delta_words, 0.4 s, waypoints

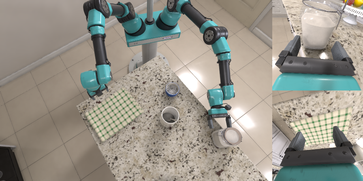R -272 922 358, 0 100 1, 84 0 55, 85. L 445 1023 169, 5 11 -99, -100 0 -5, 94. Camera 1072, -5 93 37, 100 6 0

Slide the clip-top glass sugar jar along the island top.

R right 0 L right 6 near 40 tipaway 0
